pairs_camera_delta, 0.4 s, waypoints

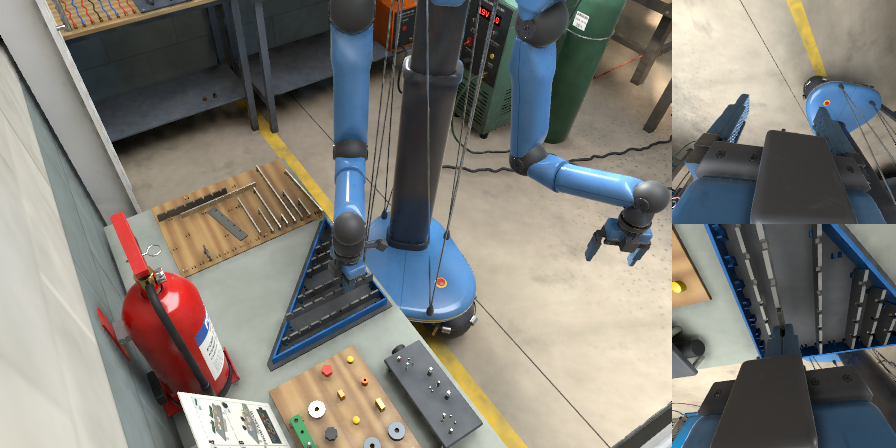R 27 158 1284, -1 66 75, -50 -65 57, 5. L 710 85 1287, 2 65 76, -99 -12 12, 94. Base. Camera 1154, -2 -65 -76

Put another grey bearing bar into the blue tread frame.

R: position x=+0 y=+3 z=+3 rotation rx=-0.3 ry=-0.1 rz=+0.1 grip=-5 | L: position x=-1 y=-1 z=+0 | base forward=+0 left=+0 turn_left=+0.1
